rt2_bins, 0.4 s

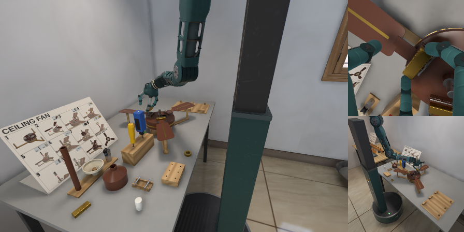R 458 -248 882, 36 0 -93, -93 -3 -36, 70, tips 0 -49 153, 35 20 153, -35 20 153. Base. Camera -65 596 1249, 34 -85 -41, -93 -36 -3

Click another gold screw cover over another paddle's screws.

0 127 129 126 128 129 128 160 128 128 128 128 128 128 128 128 128 128 128 128
